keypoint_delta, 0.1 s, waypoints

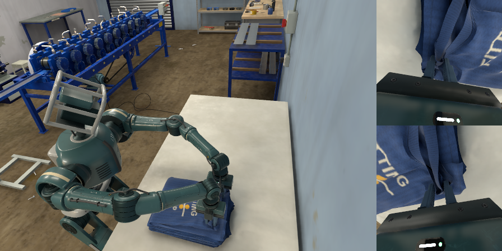R 32 921 593, -1 100 0, 95 1 -31, 23. L 84 931 739, 0 100 0, -95 0 31, 19. Base. Camera 1817, -4 58 81, 100 7 0

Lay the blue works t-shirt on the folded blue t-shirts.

R505500498511500496490499503 L503500499508500498494500502 B500500500
